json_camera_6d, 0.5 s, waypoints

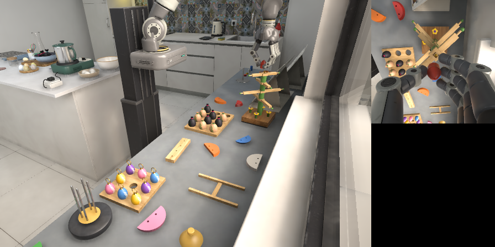R 397 -311 1198, 3 88 48, 80 27 -54, 24, tips 0 -23 175, 30 19 177, 0 24 178, -30 19 177. Base. Camera 1451, -3 -88 -48
{"arm": {"position": [0.397, -0.311, 1.198], "rotation": [0.603, -0.400, 0.690, 0.797, 0.270, -0.540], "gripper": 0.024, "thumb": [0.000, -0.023, 0.175], "index": [0.030, 0.019, 0.177], "middle": [0.000, 0.024, 0.178], "ring": [-0.030, 0.019, 0.177]}, "base": [0.000, 0.000, 0.000]}

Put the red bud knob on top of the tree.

{"arm": {"position": [0.413, -0.310, 1.211], "rotation": [0.571, -0.409, 0.712, 0.820, 0.251, -0.514], "gripper": 0.009, "thumb": [0.000, -0.019, 0.174], "index": [0.030, 0.018, 0.177], "middle": [0.000, 0.016, 0.176], "ring": [-0.030, 0.019, 0.177]}, "base": [0.000, 0.000, 0.000]}
